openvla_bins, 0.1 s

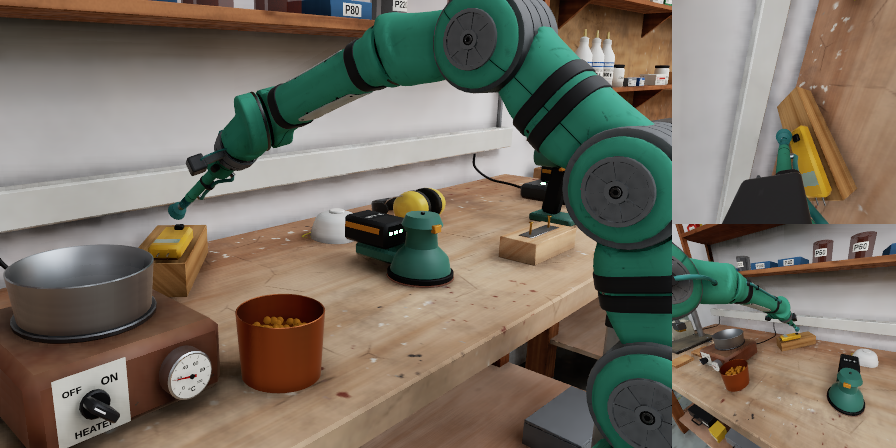R -290 -22 1106, -60 43 68, 66 75 11, 40. Camera 1276, 1 -97 -25

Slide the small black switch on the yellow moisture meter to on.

128 130 129 128 128 128 255
